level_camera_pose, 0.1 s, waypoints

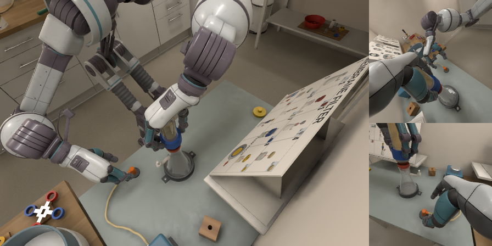R -263 596 272, 30 90 31, 71 0 -71, 43, tips 21 15 153, 21 101 155, 9 54 93. L -85 471 310, 0 100 0, 87 0 49, 51, tips 22 -22 153, 30 -93 155, 6 -93 155. Camera 1525, -7 80 59, 100 9 0
R434649318530590531571500429043t500500500i500500500m500500500 L479618327500600500587500549051t500500500i500500500m500500500

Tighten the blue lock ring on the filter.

R434649318530590530571500429043m500500499 L479619328500600500587500549036t501475495i499517497m501511497
